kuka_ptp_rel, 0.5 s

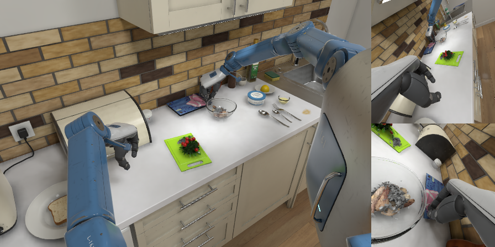R joints 10 85 -45 53 159 -41 -100, 517 -956 953, 13 -15 -98, 92 39 6, 0, tips 21 55 177, 26 73 178, 9 61 94, -14 58 84, -30 58 76. L joints 68 8 -73 74 92 -62 -40, 710 -229 1105, -2 -11 -99, 11 99 -11, 20, tips 21 -37 177, 22 -96 178, 9 -62 105, -14 -57 94, -30 -55 85. Torso joints 568. Camera 370 439 1765, 16 -80 -58, -98 -19 -2

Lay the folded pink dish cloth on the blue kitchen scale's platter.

R: PTP_REL {A1 0.04, A2 1.52, A3 0.00, A4 1.91, A5 -0.19, A6 0.58, A7 1.36}
R: SET_thumb({thumb_x -0.3, thumb_y -3.0, thumb_z 1.3})
R: SET_index({index_x -1.1, index_y 2.7, index_z 1.9})
R: SET_middle({middle_x 0.0, middle_y 2.4, middle_z -3.7})
R: SET_ring({ring_x 0.0, ring_y 2.3, ring_z -2.7})
R: SET_little({little_x -0.4, little_y 0.8, little_z -2.0})
L: PTP_REL {A1 -0.02, A2 0.13, A3 0.01, A4 0.23, A5 -0.02, A6 0.03, A7 0.08}
L: GRIP(19.9)
